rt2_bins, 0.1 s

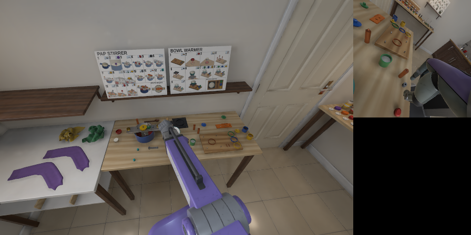R 508 -139 93, 1 -1 -100, -62 -79 0, 14, tips 15 24 122, 15 71 123, 6 36 87, -8 31 78, -18 32 70. Base. Camera 31 135 892, 66 -31 -69, -43 -90 0

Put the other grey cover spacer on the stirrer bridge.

0 121 124 126 130 128 119 218 128 128 128 128 128 128 128 128 128 128 128 128 128 128 128 128 128 128
